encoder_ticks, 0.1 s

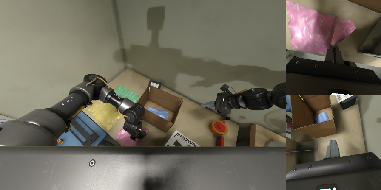R joints 77 87 -95 129 -43 2 68, 389 -364 278, 29 50 -82, 87 -50 0, 0. L joints 66 1 -116 118 -71 -33 -4, 248 29 94, -5 -10 -99, -49 -87 11, 6. Torso joints 900. Base. Head 0 56. Camera 121 0 784, 56 0 -83, 0 -100 0
2930,3037,966,3511,1553,2067,2816,0,2805,2054,728,3392,1243,1674,2005,6,900,0,0,2048,2049,2685

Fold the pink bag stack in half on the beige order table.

2929,3038,966,3510,1554,2068,2815,0,2831,2107,746,3436,1255,1694,1981,0,900,0,0,2048,2050,2686
